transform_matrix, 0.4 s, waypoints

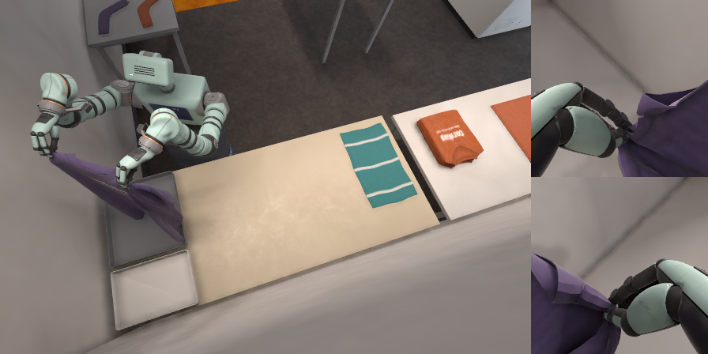R 538 -119 733, 71 0 -71, 71 0 71, 0, tips 15 38 103, 20 48 106, 5 44 104. L 597 129 732, 65 -26 -71, -66 27 -71, 0, tips 11 -43 101, 19 -47 105, 1 -45 104. Base. Camera 776 536 1430, -34 -2 -94, -13 99 3
right matrix: 0.003 0.708 0.706 0.538 1.000 -0.002 -0.002 -0.119 0.001 0.706 -0.708 0.733; gripper: 0.000; thumb: 0.015 0.038 0.103; index: 0.020 0.048 0.106; middle: 0.005 0.044 0.104
left matrix: -0.375 -0.656 0.655 0.597 -0.927 0.267 -0.264 0.129 -0.001 -0.706 -0.708 0.732; gripper: 0.000; thumb: 0.011 -0.043 0.101; index: 0.019 -0.047 0.105; middle: 0.001 -0.045 0.104
base: 0.000 0.000 0.000

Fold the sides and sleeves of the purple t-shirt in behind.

right matrix: 0.052 0.708 0.704 0.519 0.999 -0.037 -0.037 -0.076 0.000 0.705 -0.709 0.734; thumb: 0.018 0.066 0.085; index: 0.016 0.024 0.093; middle: 0.004 0.035 0.100
left matrix: -0.451 -0.629 0.633 0.613 -0.892 0.317 -0.321 0.160 0.001 -0.710 -0.704 0.733; thumb: 0.018 -0.066 0.086; index: 0.016 -0.025 0.093; middle: 0.004 -0.036 0.099
